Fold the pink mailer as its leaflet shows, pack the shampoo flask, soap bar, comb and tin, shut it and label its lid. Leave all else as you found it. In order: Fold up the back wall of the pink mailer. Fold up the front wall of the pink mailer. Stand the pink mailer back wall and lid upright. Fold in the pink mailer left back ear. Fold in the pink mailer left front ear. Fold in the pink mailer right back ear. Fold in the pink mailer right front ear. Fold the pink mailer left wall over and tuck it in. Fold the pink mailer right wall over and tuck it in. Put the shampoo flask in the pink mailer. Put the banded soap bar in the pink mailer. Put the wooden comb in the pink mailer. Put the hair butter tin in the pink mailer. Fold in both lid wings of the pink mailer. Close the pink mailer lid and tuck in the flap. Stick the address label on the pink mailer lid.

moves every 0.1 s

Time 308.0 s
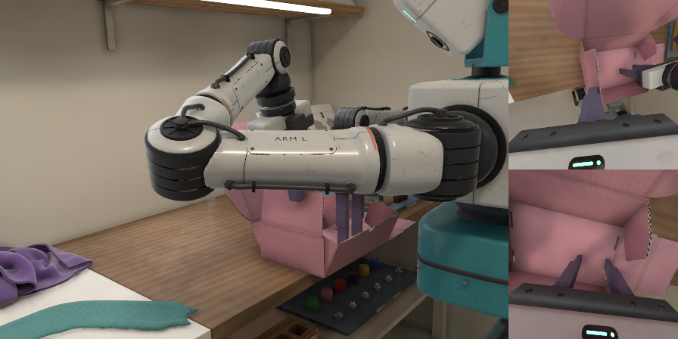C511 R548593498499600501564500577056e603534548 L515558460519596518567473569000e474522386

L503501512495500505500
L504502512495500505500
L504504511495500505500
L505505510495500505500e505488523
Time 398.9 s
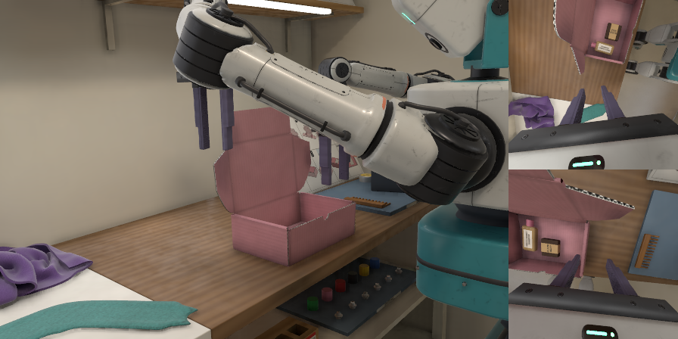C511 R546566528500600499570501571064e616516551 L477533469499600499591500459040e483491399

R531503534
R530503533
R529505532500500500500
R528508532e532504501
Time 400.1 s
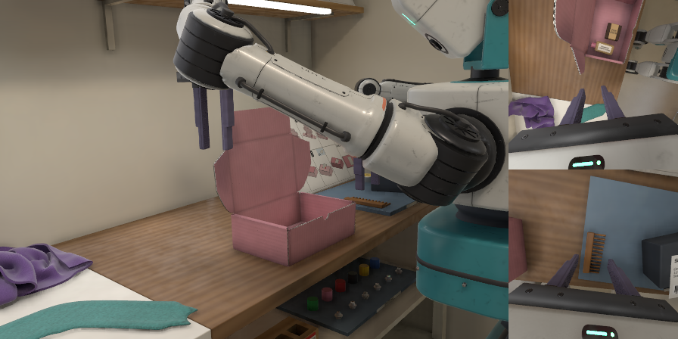C511 R574579563501600499570500571071e646524553 L477533469499600499591500459040e483491399

hold
hold
hold
hold
R500505500
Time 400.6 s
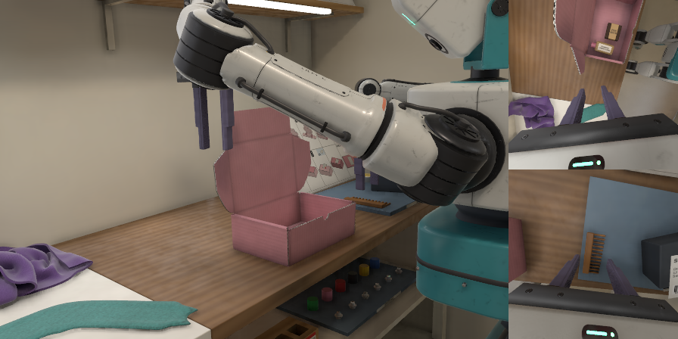C511 R574579563501600500570499571066e646524553 L477533469499600499591500459040e483491399

R500511500500500500503
R500516500
R500519500
R499519500500500500497
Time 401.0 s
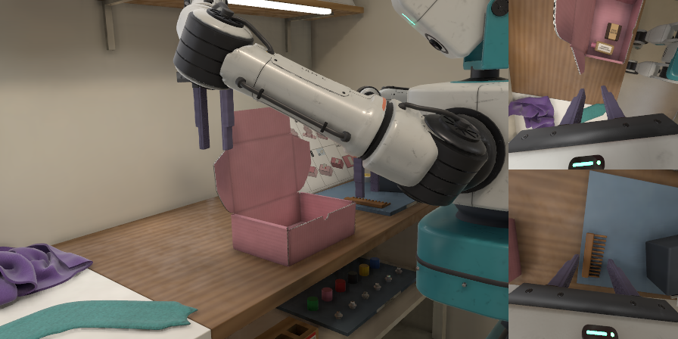C511 R574585563501600500570499571069e647526553 L477533469499600499591500459040e483491399

R499516500e501501500
R500512500
R500508500
R500505500
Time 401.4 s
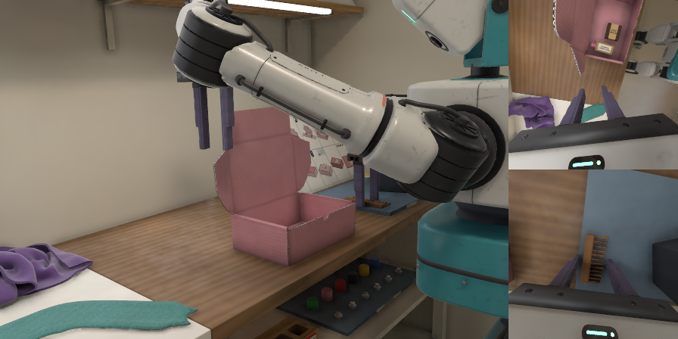C511 R573591563501600500570499571066e647527553 L477533469499600499591500459040e483490398

hold
hold
R500501500500500500503
R501500500500500500497
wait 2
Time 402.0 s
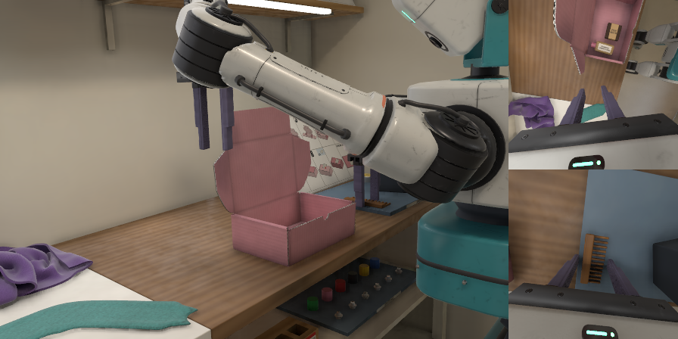C511 R574591563501600500570500571069e647527553 L477533469499600499591500459040e483490398

R500500500500500500497
hold
R500500500500500500497
hold
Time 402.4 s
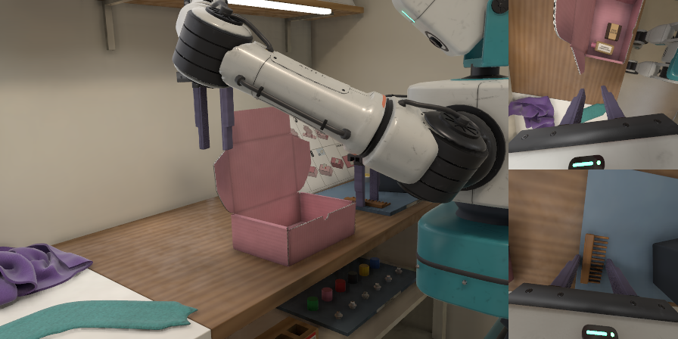C511 R574591563501600500570500571066e647527553 L477533469499600499591500459040e483490398

R500500500500500500497
R500500500500500500497
R500500500500500500497
hold
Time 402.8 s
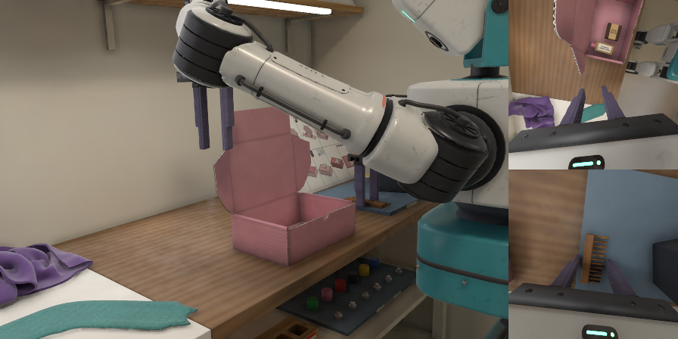C511 R574591563501600500570500571063e647527553 L477533469499600499591500459040e483490398

R500500500500500500497
R500500500500500500497
hold
hold
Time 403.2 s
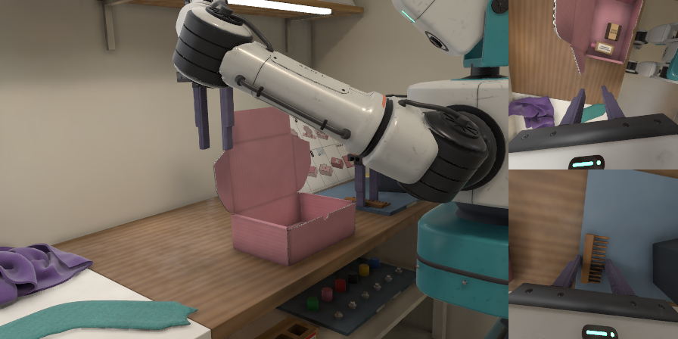C511 R574591563501600500570500571060e647527553 L477533469499600499591500459040e483490398

R500500500500500500497
R500500500500500500497
hold
R500500500500500500497
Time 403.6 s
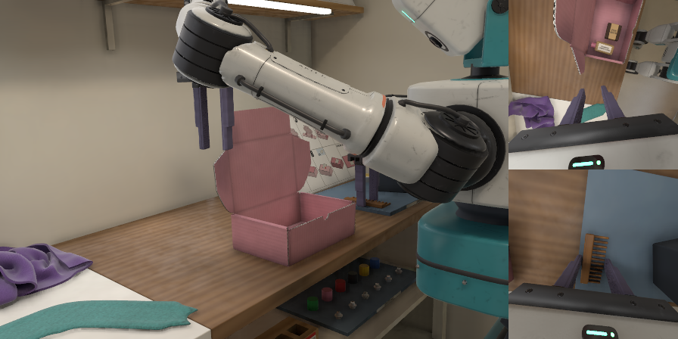C511 R574591563501600500570500571057e647527553 L477533469499600499591500459040e483490398

R500500500500500500497
R500500500500500500497
R500500500500500500497
hold
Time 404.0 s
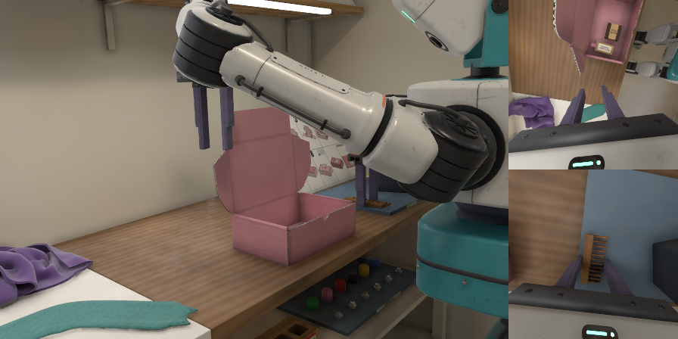C511 R574591563501600500570500571054e647527553 L477533469499600499591500459040e483490398

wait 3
R500500500500500500497
hold
hold
R500492499
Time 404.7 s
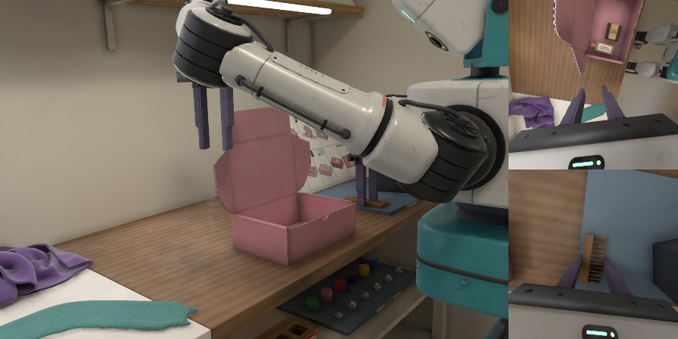C511 R574591563501600500570500571051e647527553 L477533469499600499591500459040e483490398

R500482498
R498473495
R496468492
R491470486
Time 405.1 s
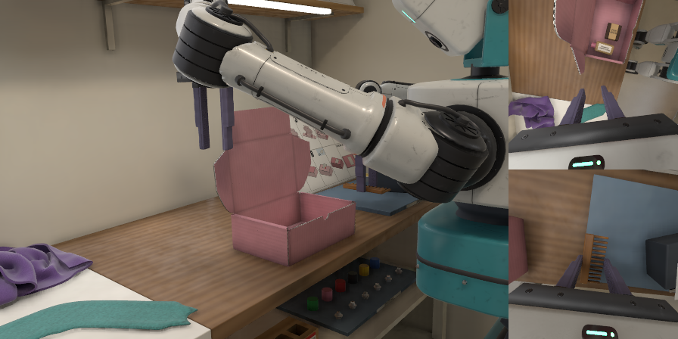C511 R572578560500600500570500571051e646524553 L477533469499600499591500459040e483490398

R485475481
R480480475
R476485471e474490501
R474488469
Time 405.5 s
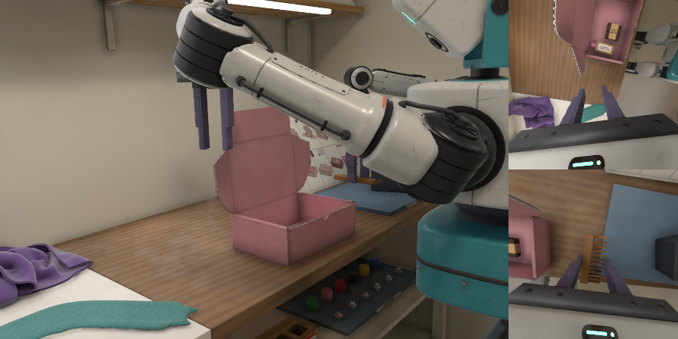C511 R563570549501600500570499571051e637520554 L477534469499600499591500459040e483491399

R473490469
R472492469
R471493470
R470496471
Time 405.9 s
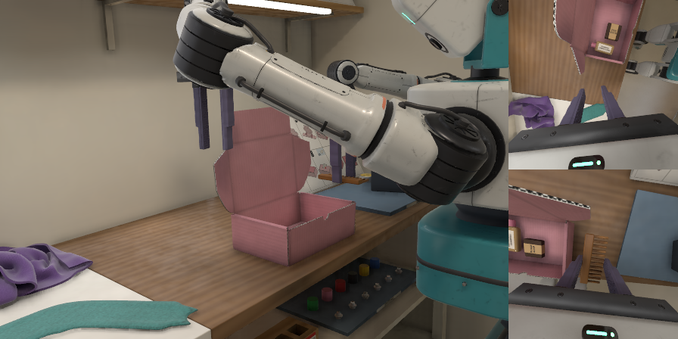C511 R550567535501600500570499571051e622517553 L477533469499600499591500459040e483491399

R470498472e468493493
R471500472
R471501472
R471502472
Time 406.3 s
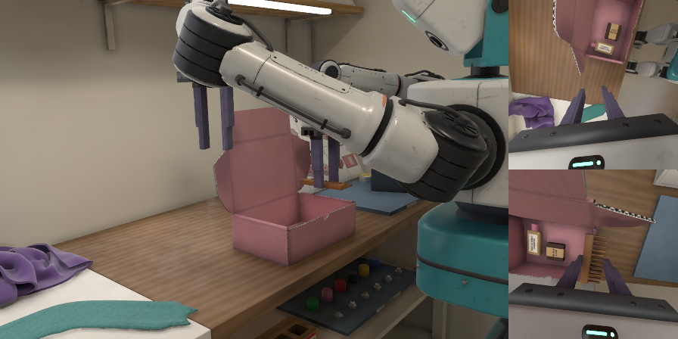C511 R537567523501600500570499571051e607515549 L477533469499600499591500459040e483490398

R471501473
R476500478
R483500485
R491500493
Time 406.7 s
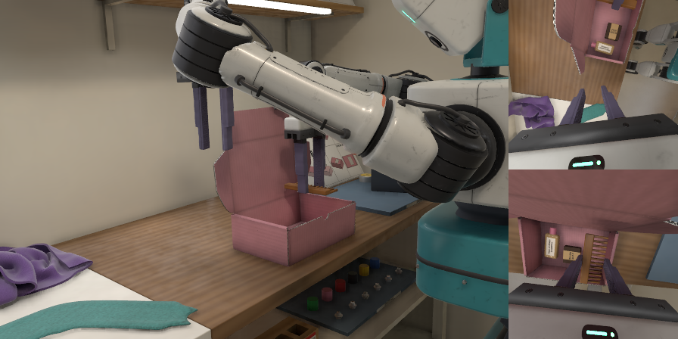C511 R528567514501600500570499571051e595515543 L477533469499600499591500459040e483490398

hold
hold
hold
R500507500
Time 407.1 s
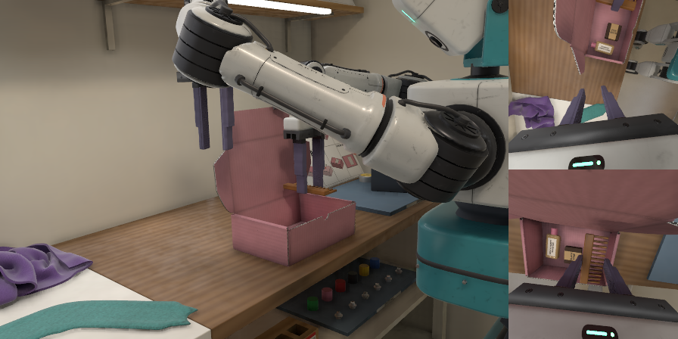C511 R527567514501600500570500571051e595515543 L477533469499600499591500459040e483490398

R500515500
R499523502e502508502
R499529502
R500530502
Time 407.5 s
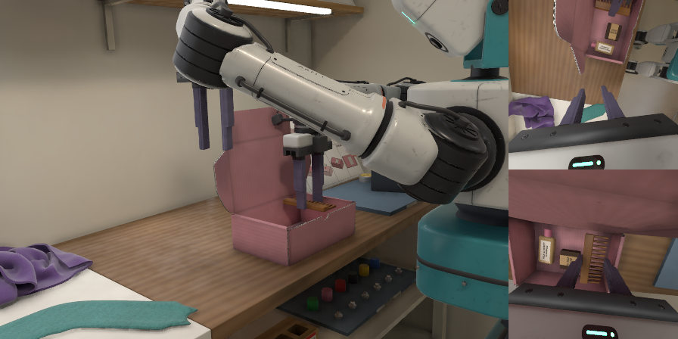C511 R527579515501600500570499571051e595519544 L477533469499600499591500459040e483491399

R500529502
R500524501
R500518500
R499515501
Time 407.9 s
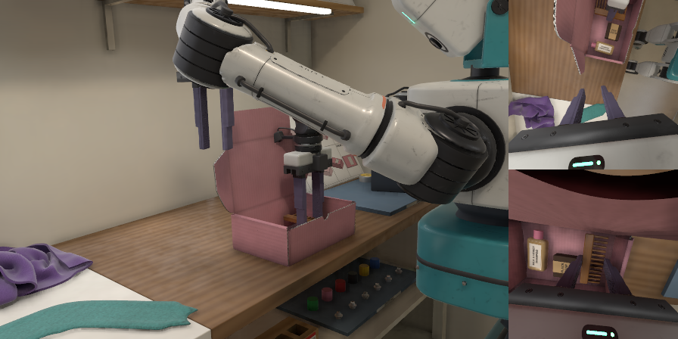C511 R527588515501600500570500571051e596524544 L477533469499600499591500459040e483491399

R500514501
R500511500
R500508499
hold
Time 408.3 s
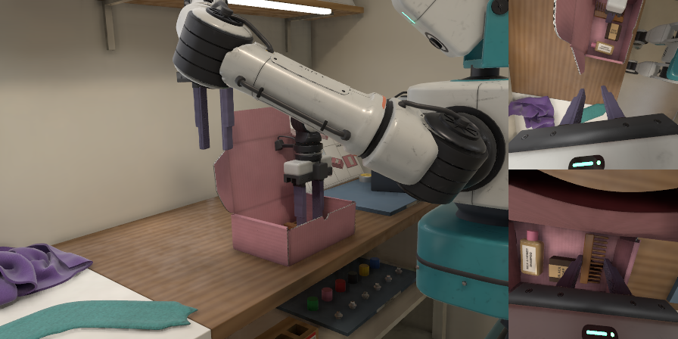C511 R527593515501600500570500571051e596527544 L477533469499600499591500459040e483491399

R500501500
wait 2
R500500500500500500515
R500500500500500500504
hold
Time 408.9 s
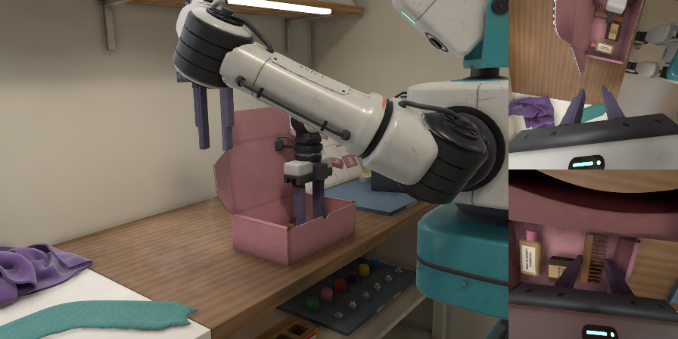C511 R527593515501600500570500572065e596527544 L477533469499600499591500459040e483491399

hold
R501500500500500500494
hold
hold
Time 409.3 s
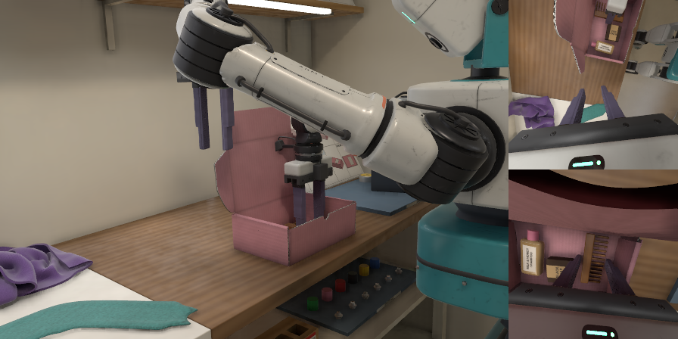C511 R527593515501600500570500572059e596527544 L477533469499600499591500459040e483491399

R500500500500500500496
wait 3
R500500500500500500505
hold
hold
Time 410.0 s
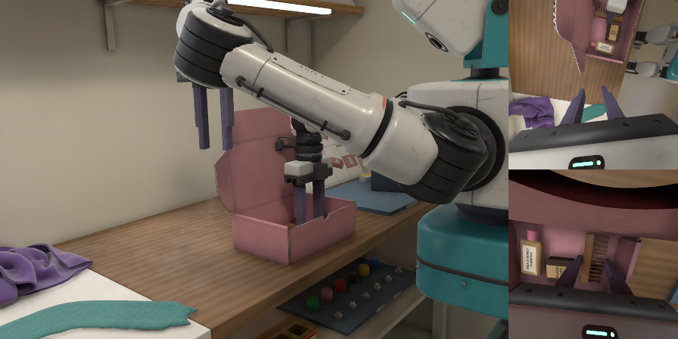C511 R527593515501600500570500572055e596527544 L477533469499600499591500459040e483491399

R499491500
R499481500
R500471499e499483499
R500464499
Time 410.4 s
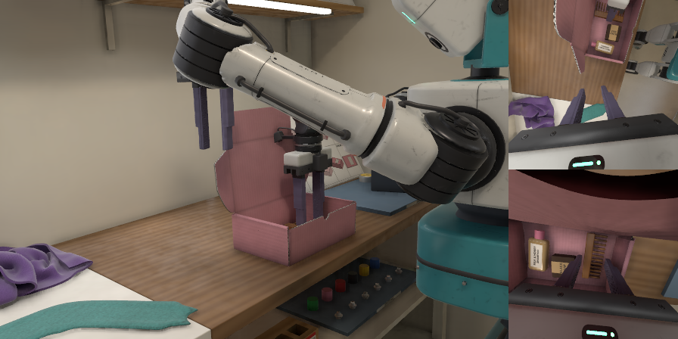C511 R527585515501600500570500572055e596523544 L477533469499600499591500459040e483490399

R502462501
R505466504500500499504
R510471510
R517478517500500500503
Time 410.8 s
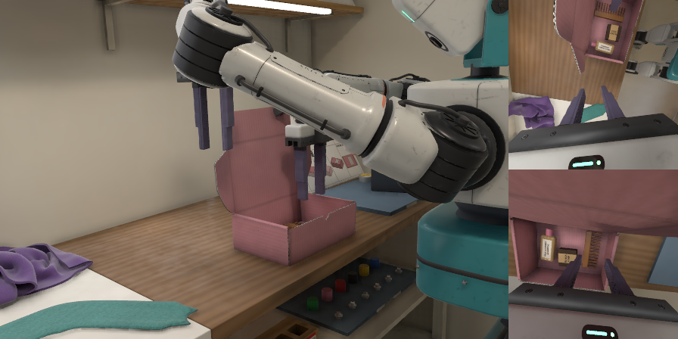C511 R529570517501600500570499571059e597516545 L477533469499600499591500459040e483490398

R525485524
R530491530e534496513
R532494533
R533496534500500499504
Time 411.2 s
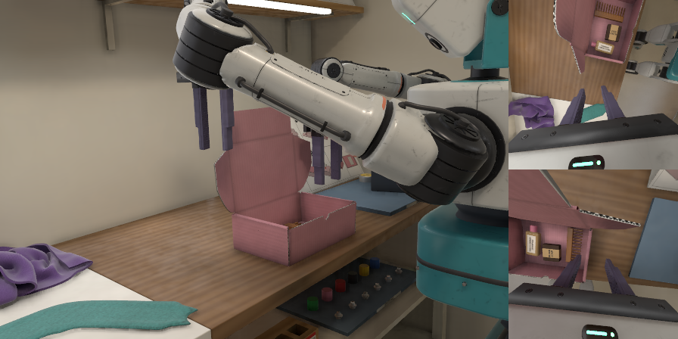C511 R540566528500600500570500572058e612515550 L477534469499600499591500459040e483491399

R533496536
R531497537500501500507
R528498539502502502500
R526499541504503503503e535502503
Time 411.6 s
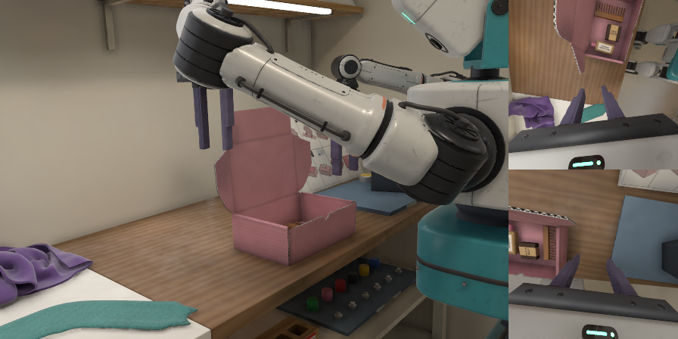C511 R556564546499600501571500570065e628517553 L477533469499600499591500459040e483491399

R524498542504504503500
R522498543504504503503
R520499545504504503500
R519500546504504503500
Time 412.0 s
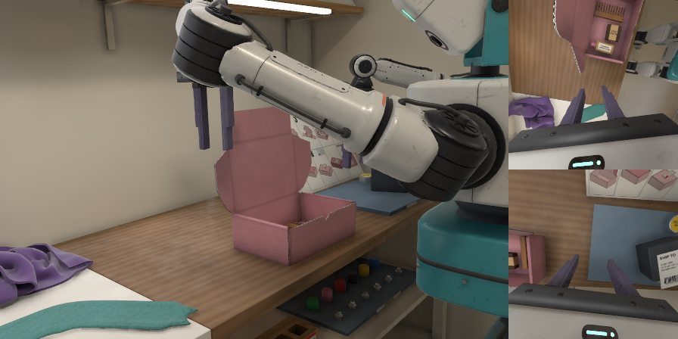C511 R566563565494600507575500566070e641518553 L477534469499600499591500459040e483490398

R518501545504504502500
R517501545504503502500e513499498
R515501546504503502500
R514502547504504503505
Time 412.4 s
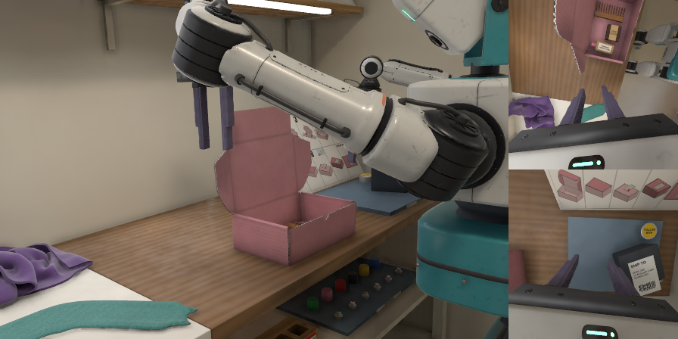C511 R574563585491599512578500562070e647519552 L477533469499600499591500459040e483490398

R514503548504504503500
R514503548504504502503
R513503547504503502500
R513504545504503502500
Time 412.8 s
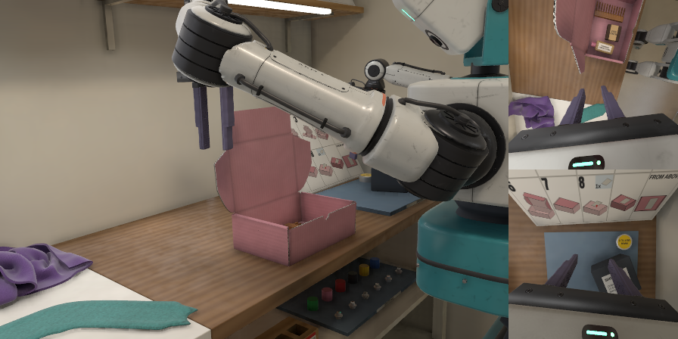C511 R580565606488598517582500558073e647520553 L477533469499600499591500459040e483490398

R513506542503503502500
R513508538503502502500
R512512532
R512516526
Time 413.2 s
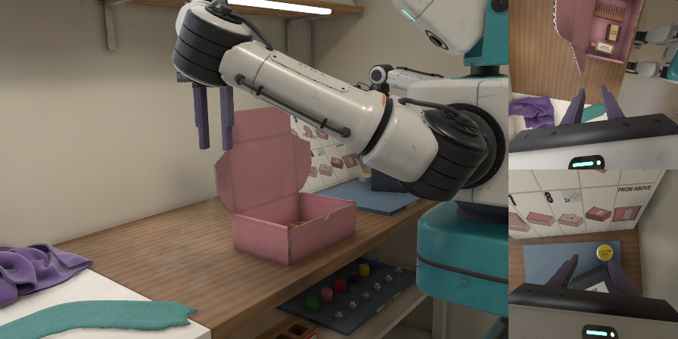C511 R587569623486597520583500556073e642521553 L477533469499600499591501459040e483490398

R509514520
R506510514
R503505506
hold
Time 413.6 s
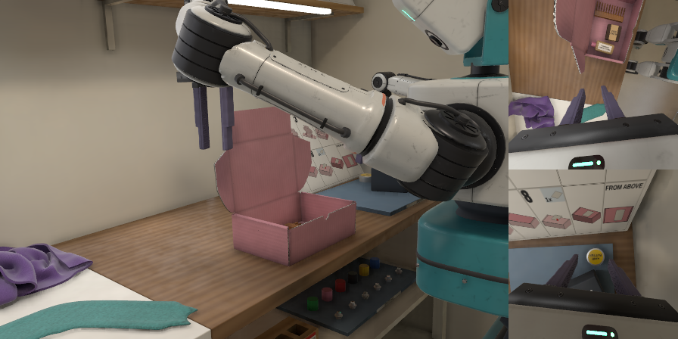C511 R590574629486597521583500556073e639522554 L477533469499600499591500459040e483490398

R500500500
hold
R500501501
R500504502
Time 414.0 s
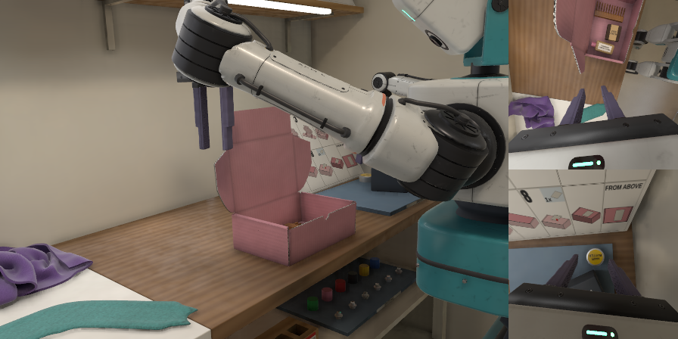C511 R590574630486597521583500555073e639522554 L477533469499600499591500459040e483490398

R500509502500500500503
R500515503
R501519504e498503500
R501519504
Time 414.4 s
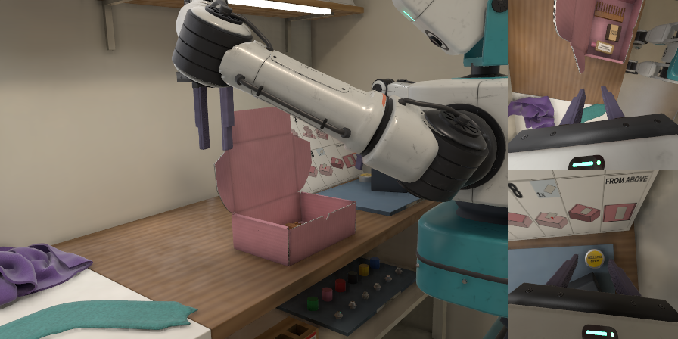C511 R590580631486597521583500556075e639524554 L477533469499600499591500459040e483490398

R501517502
R500518500500500500496
R500516501
R500513500
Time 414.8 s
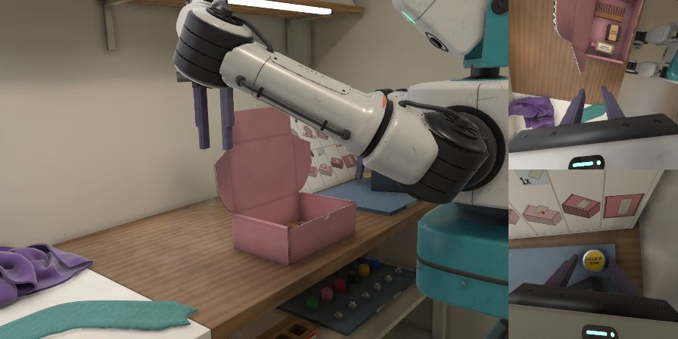C511 R590587631486597521583500555076e639527554 L477533469499600499591500459040e483491399

R500508500
R501504500
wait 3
R500500500
hold
hold
R500500500500500500496
hold
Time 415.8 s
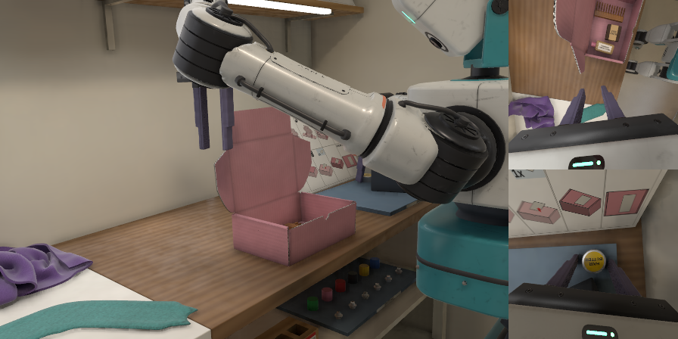C511 R590590632486597521583500555072e639528554 L477533469499600499591500459040e483491398

R500500500500500500496
hold
R500500500500500500496
hold
R500500500500500500496
hold
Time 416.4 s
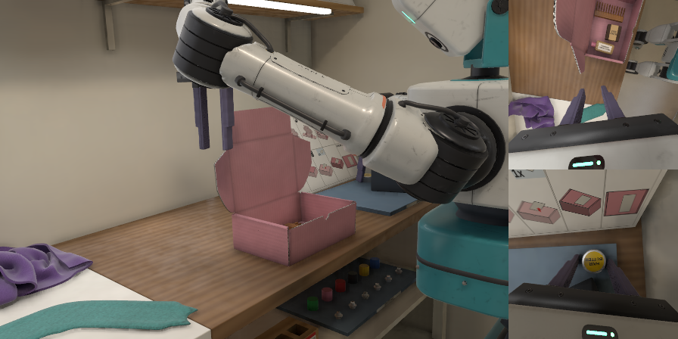C511 R590590632486597521583500555068e639528554 L477533469499600499591500459040e483491398

hold
R500500500500500500496
hold
R500500500500500500496
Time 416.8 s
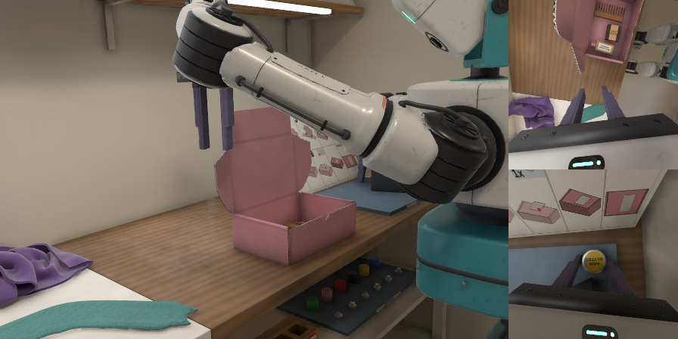C511 R590590632486597521583500555060e639528554 L477533469499600499591500459040e483491399

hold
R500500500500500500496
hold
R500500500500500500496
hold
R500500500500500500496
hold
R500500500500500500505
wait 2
